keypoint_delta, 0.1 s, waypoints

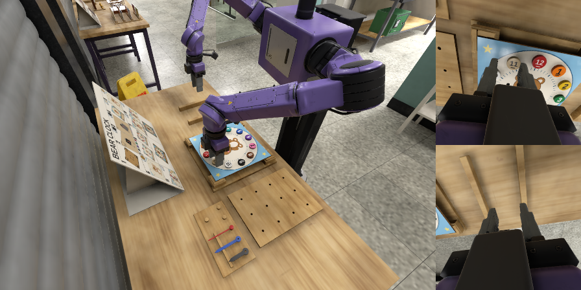R -102 512 859, 0 100 0, -47 0 88, 40. L -15 570 473, -1 100 0, -48 0 88, 37. Base. Camera 646, -1 73 69, 100 2 0

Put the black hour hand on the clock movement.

R500500500501500500501500500 L526496406502501499501501499 B500500500
